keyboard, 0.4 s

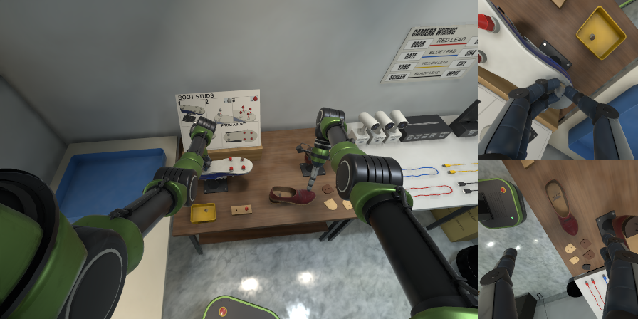R 291 752 503, 0 100 0, 28 0 96, 126, tips 0 -75 146, 12 74 147, -12 74 147. L -169 854 594, 8 100 6, -76 10 -64, 4, tips 0 17 145, 12 -6 146, -12 -3 145. Base. Camera 1817, 0 80 60, 100 0 0

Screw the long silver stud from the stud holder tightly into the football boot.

L> r1 s2 e49 j2 x4
